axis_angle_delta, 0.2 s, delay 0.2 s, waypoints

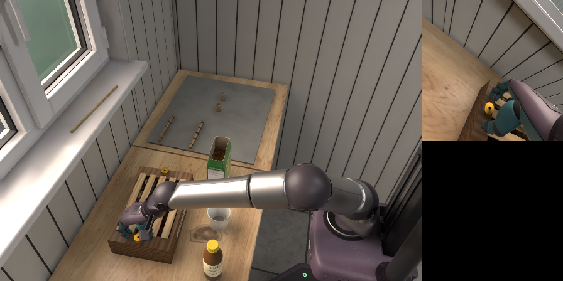R 653 213 110, -2 0 -100, 100 -1 -2, 53, tips 15 13 125, 24 80 126, 6 80 126, -10 41 63, -22 40 57. Base. Camera 283 711 1052, 20 -70 -69, -96 -27 -1

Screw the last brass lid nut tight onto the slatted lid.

position: 0.1 -0.1 0.2; rotation: 0.01 -0.01 1.00 50.1; gripper: 5.3; thumb: 0.0 0.0 0.0; index: 0.0 0.0 0.0; middle: 0.0 0.0 0.0; ring: 0.0 0.0 0.3; little: 0.1 0.0 0.2
base: 0.0 0.0 0.0
